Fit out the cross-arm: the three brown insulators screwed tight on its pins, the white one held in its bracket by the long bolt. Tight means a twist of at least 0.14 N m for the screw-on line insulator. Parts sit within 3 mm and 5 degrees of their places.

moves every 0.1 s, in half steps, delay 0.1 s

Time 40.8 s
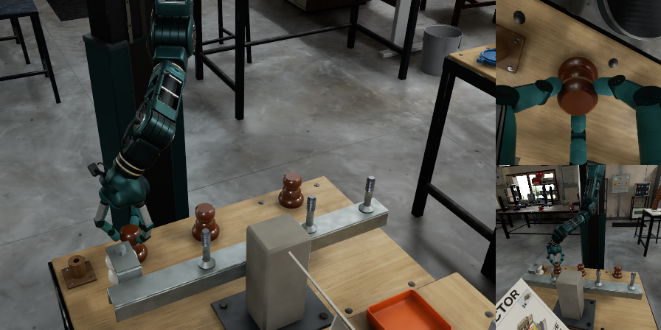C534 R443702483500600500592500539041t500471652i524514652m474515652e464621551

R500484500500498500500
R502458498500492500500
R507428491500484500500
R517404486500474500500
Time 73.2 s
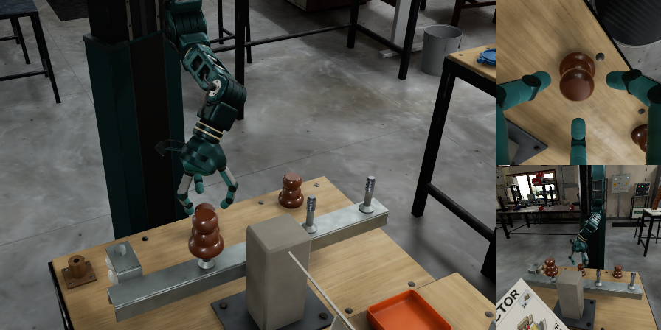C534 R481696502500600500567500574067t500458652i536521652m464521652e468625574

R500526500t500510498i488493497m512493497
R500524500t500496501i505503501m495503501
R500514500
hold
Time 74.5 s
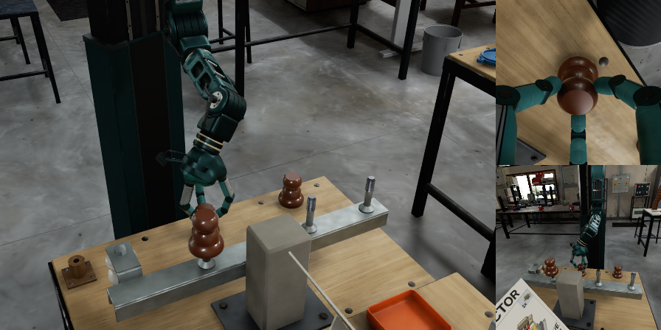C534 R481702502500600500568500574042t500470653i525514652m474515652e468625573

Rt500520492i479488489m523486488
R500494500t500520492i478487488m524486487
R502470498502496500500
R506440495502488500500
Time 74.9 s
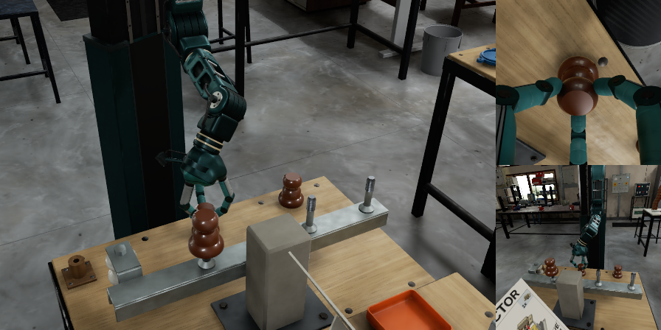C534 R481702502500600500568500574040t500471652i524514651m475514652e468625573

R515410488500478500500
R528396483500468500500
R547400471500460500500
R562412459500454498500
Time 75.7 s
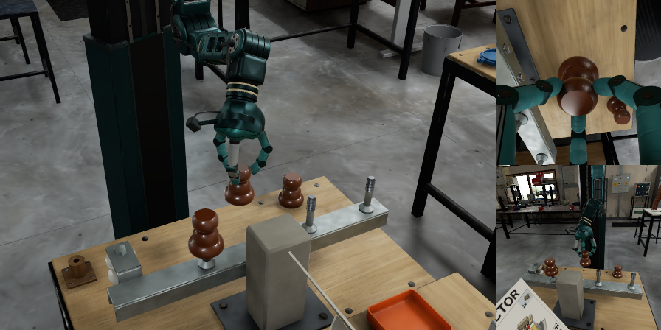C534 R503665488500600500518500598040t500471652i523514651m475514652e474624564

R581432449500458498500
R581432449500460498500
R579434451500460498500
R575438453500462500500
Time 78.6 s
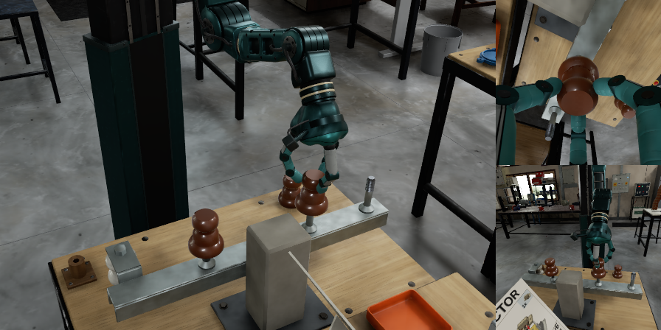C534 R535655468500600501462499593040t500471652i524514651m476514651e493610538

R500510500i479487489m523484487
R500498500t500519492i479487489m523484487
Ri479487489m523484487
Ri479487489m523484487
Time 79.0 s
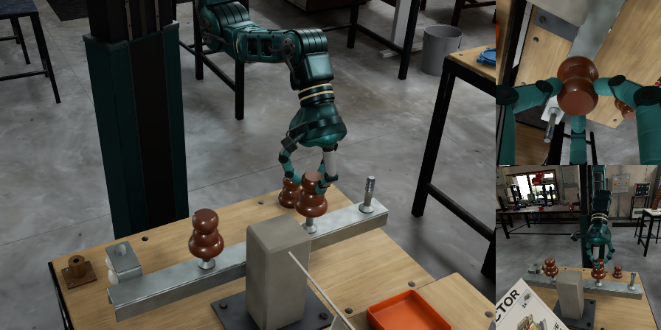C534 R535656468500600500462500593040t500471651i524514651m476514651e492610539

R502498500i479487489m523484487
Ri479487489m523484487
Ri479487489m523484487
R502498498500510500500i479487489m523484487
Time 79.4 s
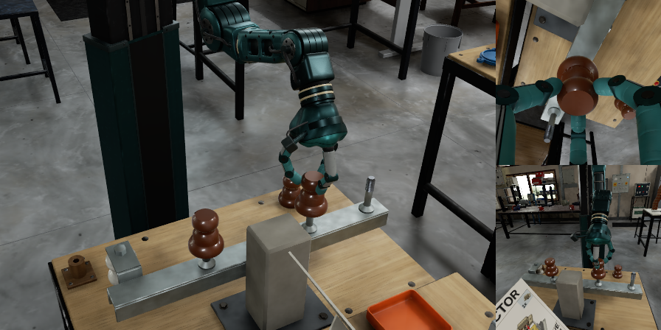C534 R535656468500600500462500593040t500471651i524514651m476514651e492610539

R502498498500534500500i479487489m523484487
R502498500500558500500i479487489m523483486
R502498500500570500500i479487489m523483486
R502498498500576500500i479487489m523483487
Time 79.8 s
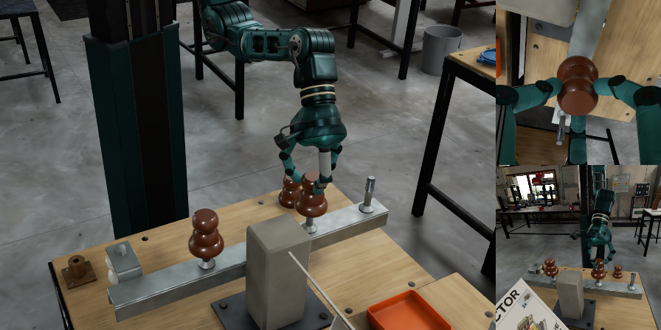C534 R535656468500600501478499598040t500471651i524514651m476514651e494610538

R502498498500578500500i479487489m523483486
R502498498500578500500i479487489m523483486
R502500498500578502500i479487489m523483486
R502498498500574502500i479487489m523483486
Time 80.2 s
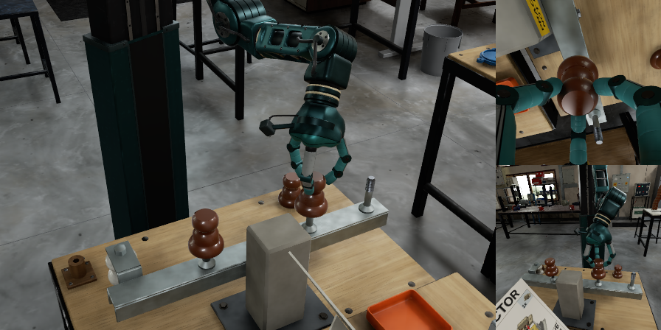C534 R535656468501600501541499591040t500471651i524514651m476514651e501605535

R502498498500564500500i479487489m522483486
R500498498500550500500i479487489m522483486
R500498498500526500500i479486489m522483487
Ri479486489m522483486
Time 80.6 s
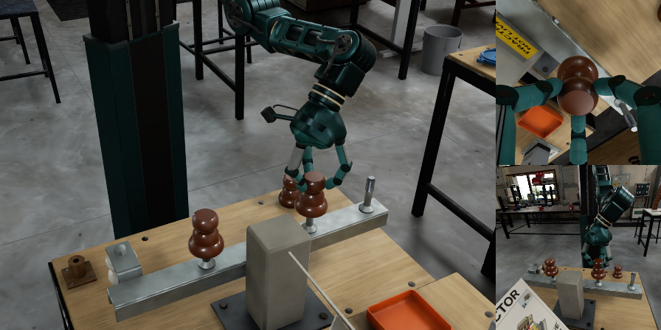C534 R535657468501600500578499562040t500471651i524514651m476514651e506597530

R500498498500502500500i479486489m522483486
Ri480486489m522483486
Ri480486489m522483486
R500500498t500512496i487491494m514489493
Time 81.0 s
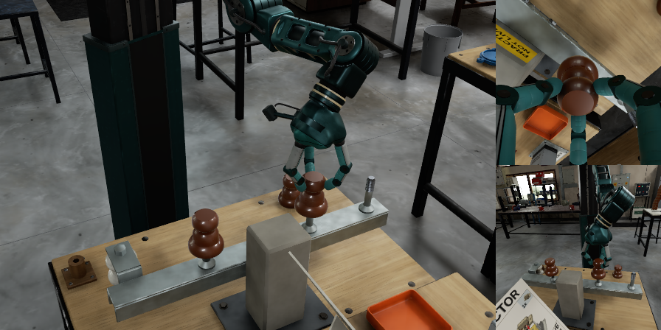C534 R535657468501600500580499560040t500471651i524514651m476514651e507597530

Rt500502499i498498499m503498499
R500498498500498500500t500499500i501500500m499500500
R500500498500496500500t500499500m499501500
R500500498502486500500t500498500i501501500m499501500
R500500500502466498500t500498500i501501500m498501500
R498500500504448496500t500497500i502501500m497502500
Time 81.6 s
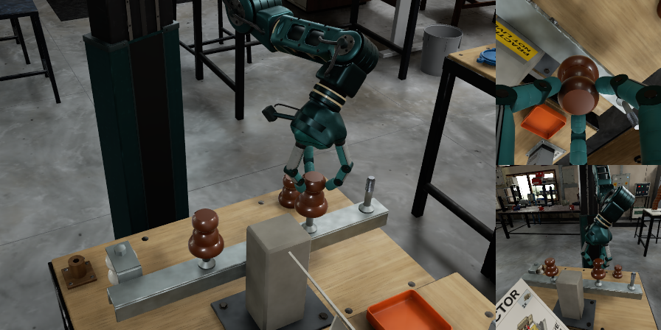C534 R535656468501600501577499564045t500469652i526515652m474515652e506597530

R496502500506434495500t500498500i502501500m498501500
R498500500508426495500i503502500m498501500
R500500498508424497500t500498500m498501500
R500500498508424497500
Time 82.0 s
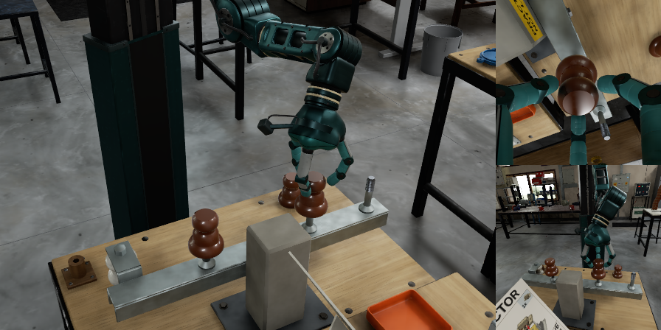C534 R535656468502600506539494592050t500466652i529517652m471517652e501603533

R502502500508422499500t500498501m498501501
R502500498506426499500i501501501
R500500498506438499500
R498500500504456500500
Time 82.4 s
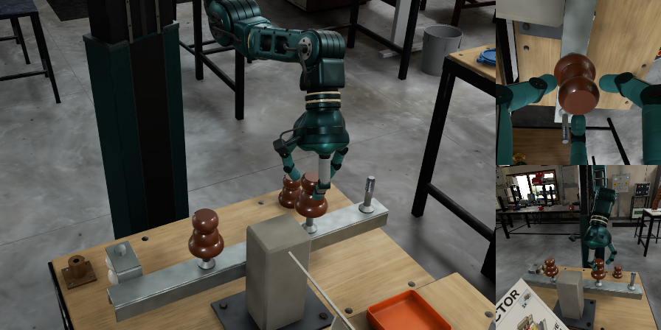C534 R535656468498599512482488598055t500464652i531518652m469518652e497605533

R500500500502478500500
R500500500
hold
hold
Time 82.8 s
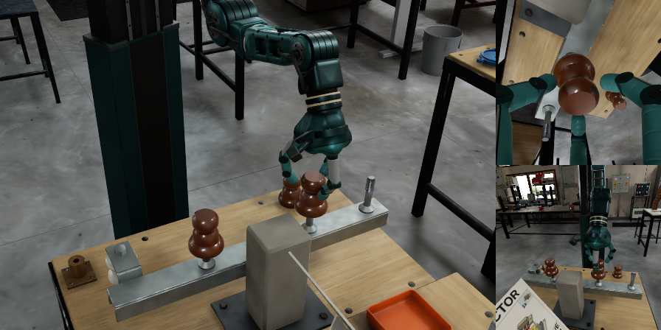C534 R535656468495599513462486592056t500464653i531518653m468518653e496605532

Rt500505500i495497500m504498500
Rm509495500
Rt500505500i495497500m505497500
Rt500505500i495497500m505497500
Rt500503500i498499500m502499500
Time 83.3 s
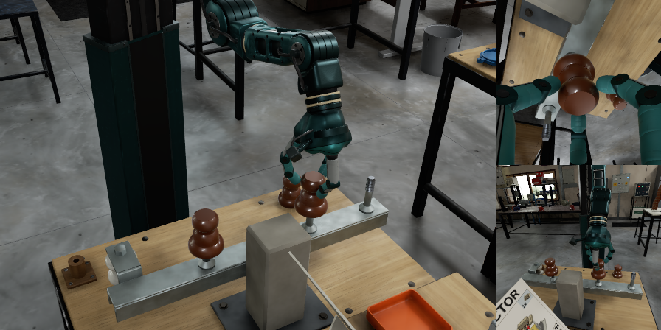C534 R535656468495599513463486592045t500469653i527516653m473515653e496605532

Rt500505498i492496497m508495497
Rt500511495i485491493m516491493
Rt500515494i480488490m521488490
R500500500500508500500
R500498502500530500500
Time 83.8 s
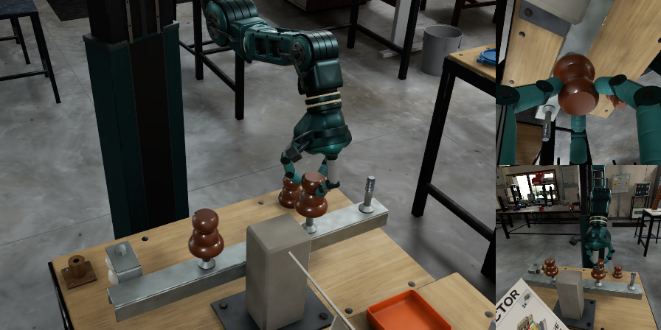C534 R535657468495599513463486592041t500472652i525514652m475515652e496605532

R498498502500556502500
R498500502500584502500
R498500502500604500500
R498500502500612500500
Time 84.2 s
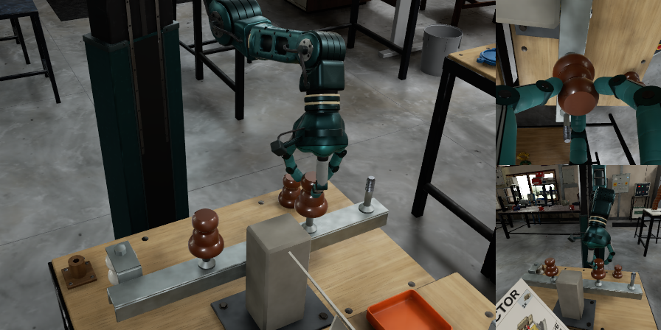C534 R535657468499599514493486599041t500471652i525514652m475514652e498604532

R498500504500612502500
R500500504500612502500
R500500504502612502500
R500498504502612500500
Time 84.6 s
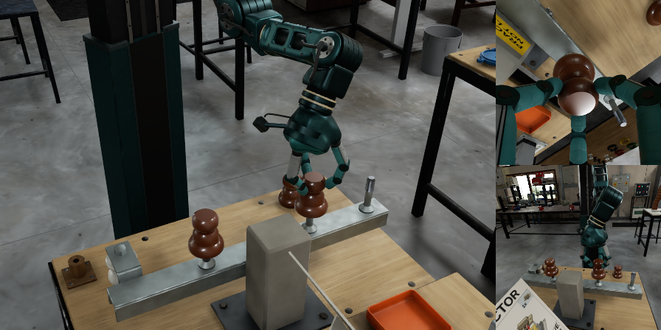C534 R535657468511599508576486563041t500472652i525514652m475514652e503598528

R500498504502612500500
R502500502502610500500
R502498502500610500500
R502498502500610500500
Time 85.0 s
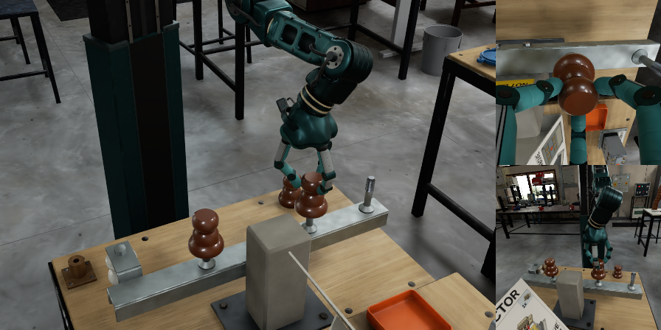C534 R535657468514599498598486484041t500472652i525514652m475514652e507587521

R502500502502612500500
R502500502502612498500
R502498500500612498500
R502498500500612500500
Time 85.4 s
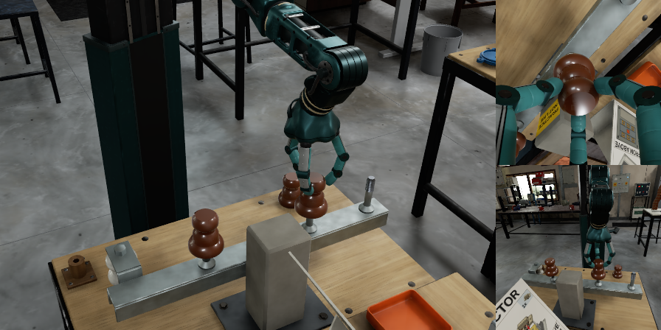C534 R535657469508599489561486422041t500472652i525514652m475514652e506579515

R502500500500610500500
R502500498500610498500
R502500498500612498500
R502500498500612500500
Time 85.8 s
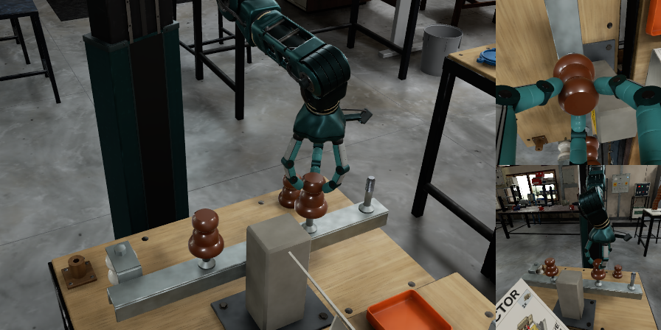C534 R535657469495599487472486405040t500472652i525514652m475514652e501587516

R500500498498612500500
R500500498498612500500
R500500498498610498500
R498500498498610500500
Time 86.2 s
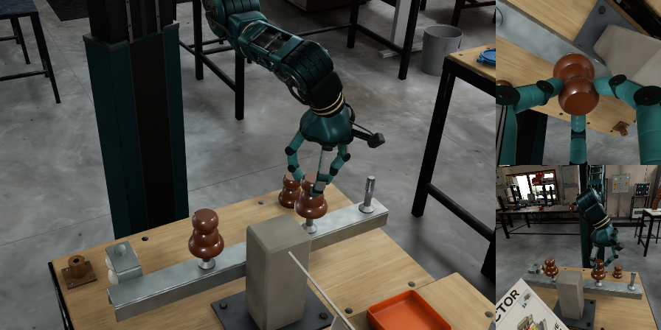C534 R535657468487599495410485460040t500472652i525514652m475514652e496597523

R498500498500610500500
R498500498500612500500
R498500500498602500500
R498500500498578500500
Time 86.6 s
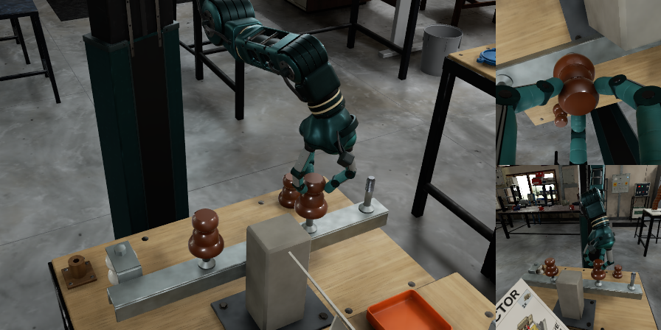C534 R535657468487599505406486531040t500472652i525514652m475514652e494603529

R498500500500550500500
R498498502500522502500
R500498502
R500500502500500500500
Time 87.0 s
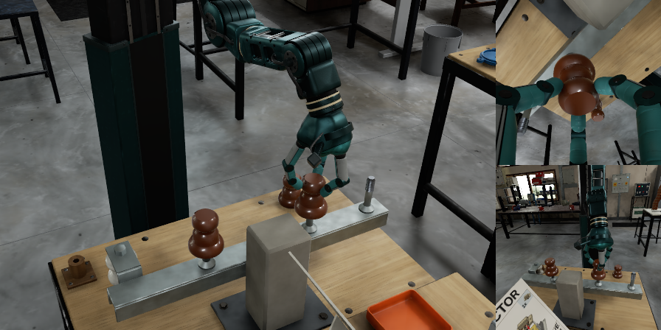C534 R535657468491599510434486574040t500472652i525514652m475514652e495605531

hold
Ri481490491
Ri481490492
Rt500511496i483492493m518490492
Rt500505499i493496498m508496498
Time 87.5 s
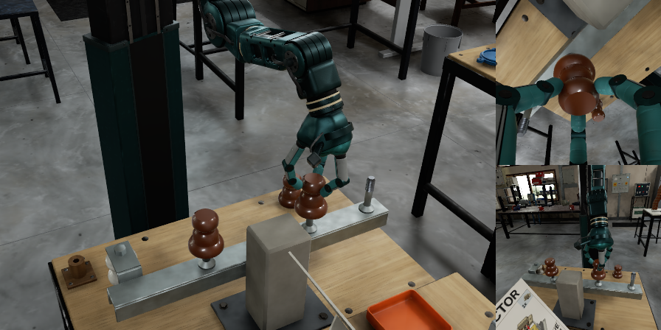C534 R535657468491599510434486574041t500472652i525514652m475514652e495605531

R498498502500498502500t500499500i501500500m499500500
R498500502500496502500t500499500
R498500502500494500500t500499500i501501500m499501500
R500500502500478500500t500498500i501501500m498501500
R500500502500456500500t500496500i503502500m496502500
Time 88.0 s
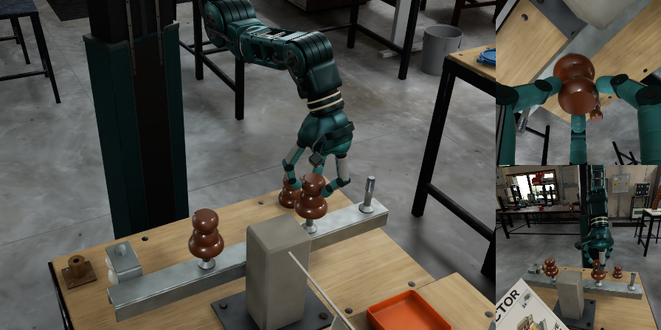C534 R535657468490599510432486572045t500470652i527516653m473515653e495605531

R500500502502428500500t500494500i504502500m495503500
R500500500502404500500m497502500
R500500500500392500500t500498500
R500500500500388498500
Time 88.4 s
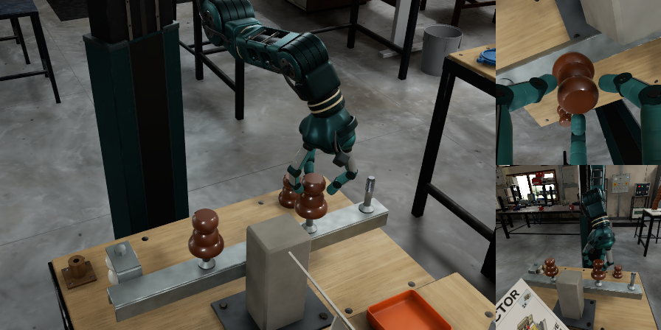C534 R535657469486599504405485529055t500464652i530518653m469518653e494603528

R500498500500388498500
R500498500500390500500
R500498502500390500500
R500500502502390500500
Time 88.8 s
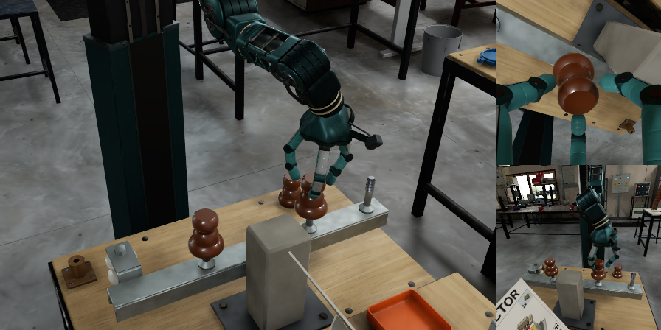C534 R535657469488599492416485448056t500463652i531518653m469518653e496596522

R498500500502390500500
R498498498500390500500
R500498500500390500500
R500498502500390502500
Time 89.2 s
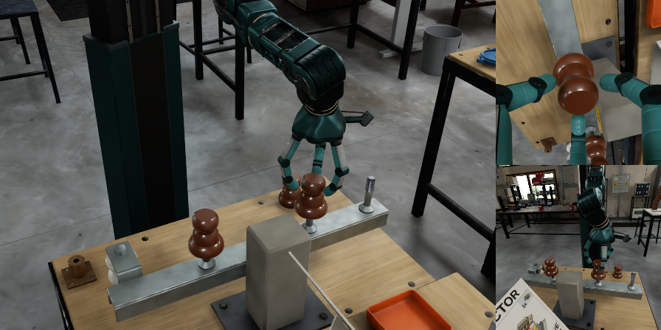C534 R535658468498599486483486402056t500463652i531518653m469518653e501586516

R500498502500388500500
R500498500500388500500
R500500500500390500500
R500500498500390500500
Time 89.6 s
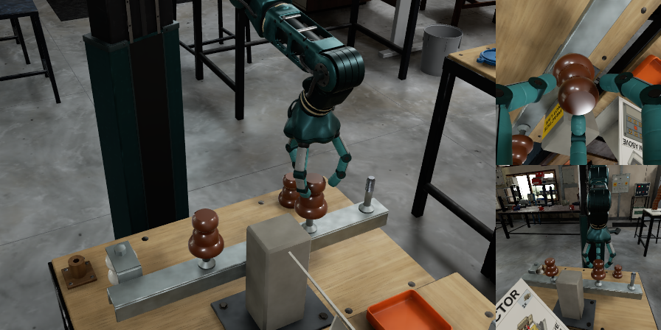C534 R535657468508599488554486417056t500463652i531518653m469518653e506579515

R500500500500390502500
R500500500498390502500
R500502500498390500500
R500502500500388500500
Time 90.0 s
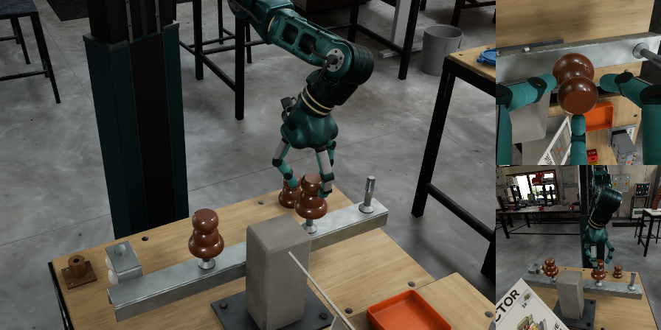C534 R535657468514599498598486485056t500463652i531518653m469518653e507588521

R500500498500388500500
R502500498500390500500
R502500500500390500500
R500500500498390500500
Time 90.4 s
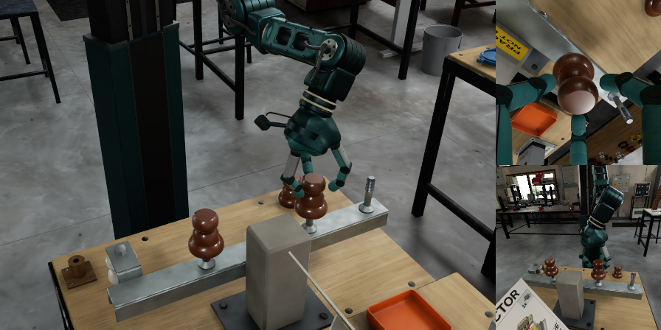C534 R535657468510599511568485572056t500463652i531518653m469518653e503598528

R500500500498390498500
R500500502500392498500
R500500500500410500500
R500502498500436500500
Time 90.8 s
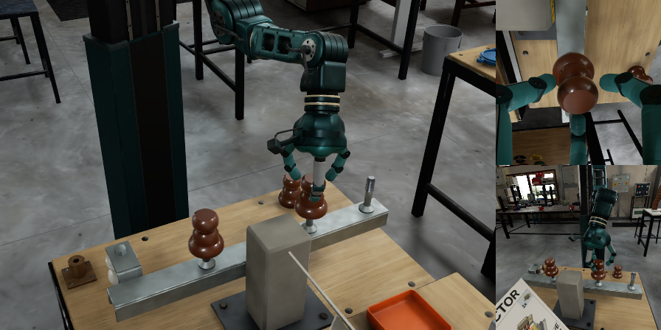C534 R535657468500599514502486599056t500463652i531518653m469518653e498604532

R500500498500464498500
hold
hold
hold
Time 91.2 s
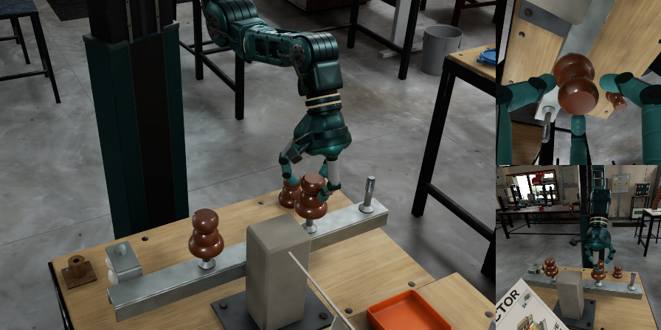C534 R535657468495599513462486591056t500463652i531518653m469518653e496605532

hold
Rt500502500i498499500m502499500
Rt500507500i495497500m505497500
Rt500510500
Rt500505500i495497500m505497500
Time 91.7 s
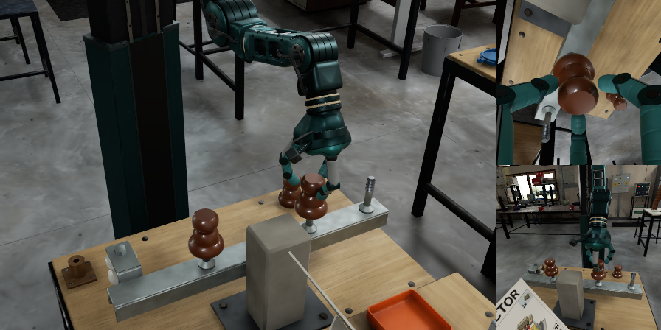C534 R535657468495599513462486592048t500468652i528516653m472516653e496605532

Rt500499500i495497500m505497500
Rt500505498i494496497m507496497
Rt500512496i487492494m513492494
Rt500518493i481489490m519489490
Rm519489491
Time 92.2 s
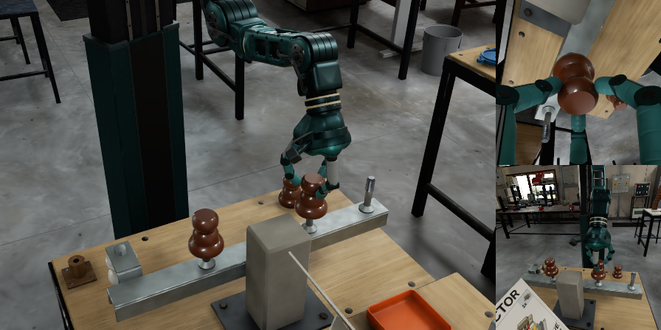C534 R535657468495599513462486592042t500470652i525515652m474515653e496605532

R500500500500518502500t500516494
R500500502500544502500
R498500502500572500500
R498500502500596500500
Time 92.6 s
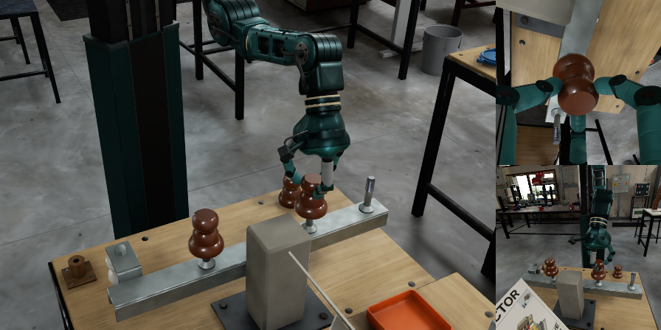C534 R535658468498599514484486598041t500471652i525514652m475514652e497604532

R498500502500610502500
R498500502500612502500
R498500504500612500500
R500500504502612500500
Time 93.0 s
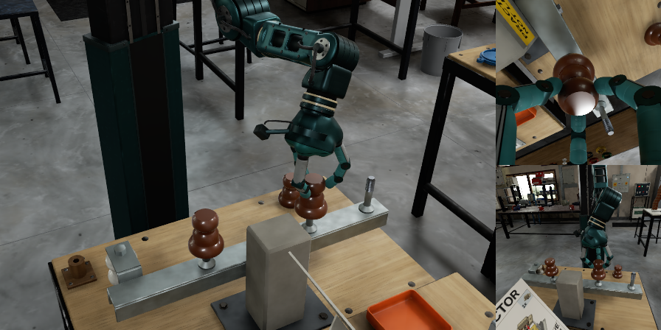C534 R535658468509599511561486578041t500471652i525514652m475514652e501600530

R500500504502612502500
R500500504502610502500
R500500504500610500500i483489492m518488491
R502500504500612500500
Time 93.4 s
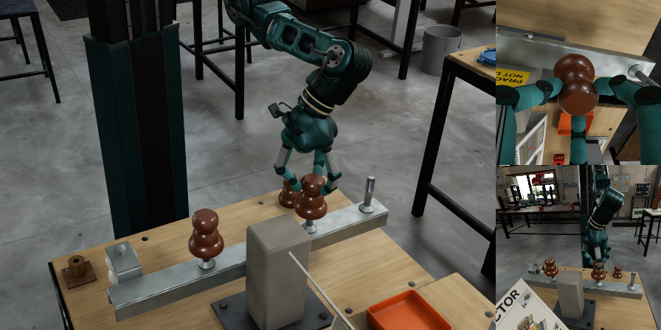C534 R535658468514599502598486516041t500471652i525514652m475515652e506591523

R502500502502612500500
R502500502502610500500i483489492m518488491
R502500502500610500500i483489492m518488491
R502500502500612500500i483489492m518488491
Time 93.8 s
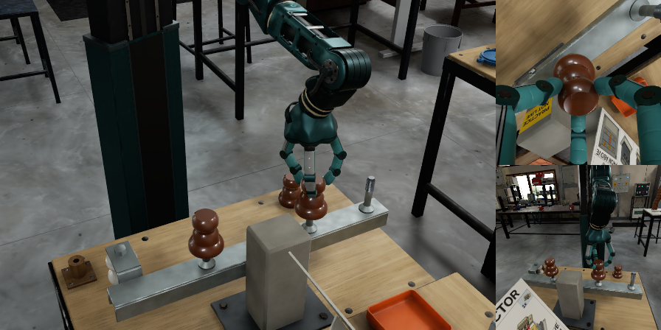C534 R535658469510599491577486437041t500471652i525514652m475515652e508578515

R502500500500612498500i483489492m518488491
R502500500500612498500i483489492m518488491
R502500500498612500500i483489492m518488491
R502500498500612500500i483488492m518487491
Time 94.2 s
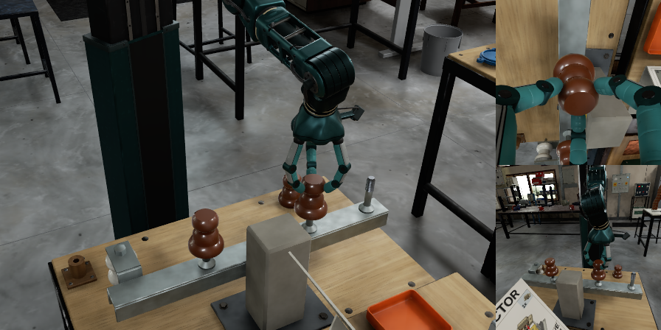C534 R535658469498599486492486401041t500472652i525514652m475515652e504582514

R502500498500612498500i483488492m518487491
R500500498498610498500i483488492m518487491
R500500498498610500500i483489492m518487491
R500500498498612500500i483488492m518487491
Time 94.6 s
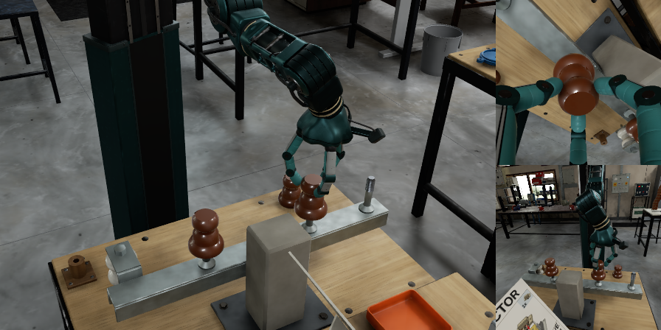C534 R535658468489599492421486441041t500472652i525514652m475515652e497593520

R498500498498612500500i483488492m518487491
R498500500500610500500i483488492m518487491
R498500500500610500500i483488492m518487491
R498500500498610502500i483488492m518487491
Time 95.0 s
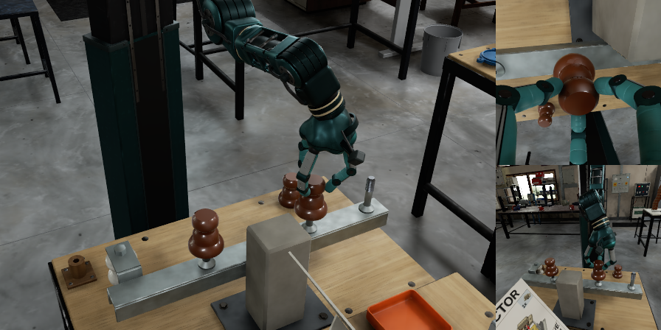C534 R535658468487599504403486521041t500472652i525514652m475515652e494602527

R498500500498592502500i483488492m518487491
R498500502498564500500i483488492m518487491
R498500502500534500500i483488492m518487491
R500500502500512502500i483488492m518487491
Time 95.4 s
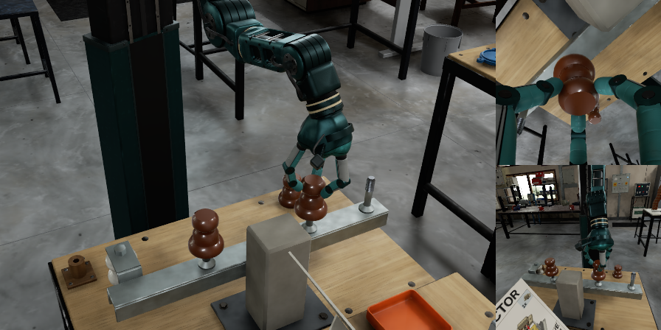C534 R535658468491599510432487572041t500472652i525514652m475515652e494605531

Ri483488492m518487491
Ri483488492m518487491
Ri483488492m518487491
Ri483488492m518487491
Rt500509497i489493496m511492496
Rt500502500i498499500m502499500
R498500502500498500500t500499500i501500500m499500500
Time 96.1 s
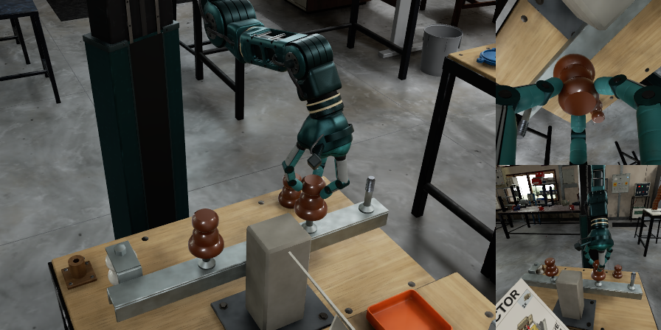C534 R535658468491599510434486574041t500472652i525514652m475515652e495605531

R498500502500496500500t500499500i501501500m499501500
R500500502502486500500t500498499i501501499m499501499
R500500502502466500500t500498500i502501500m498501500
R500500502500442502500t500495500i504502500m496502500
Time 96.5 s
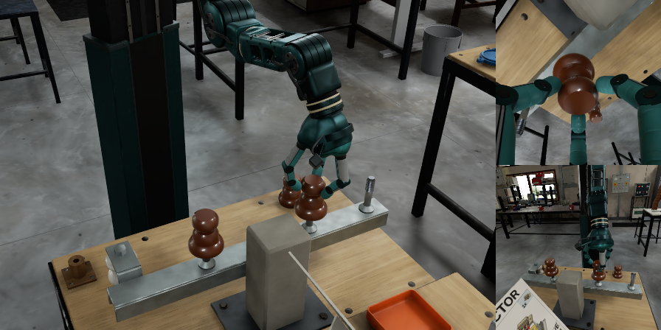C534 R535658468490599510430486570046t500469652i527516652m473516652e495605531

R500500500500416502500i504502500
R500500500502398500500
R500500500502392500500
R502498500500390500500
